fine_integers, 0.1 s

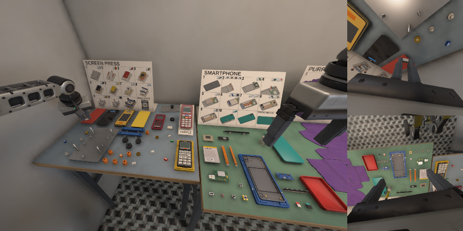R 289 -277 250, 0 0 -100, 0 100 0, 110. L 611 433 77, 30 17 -94, -49 87 0, 14. Base. Camera 127 -3 444, 80 -3 -60, -3 -100 0
28903,-27702,24981,6,-31407,-7,11000,61059,43317,7744,-7150,27070,1222,1407,0,0,0

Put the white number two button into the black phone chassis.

28897,-27691,25003,7,-31410,-10,11000,59199,38387,8678,-6238,27573,708,827,-3,-6,-1
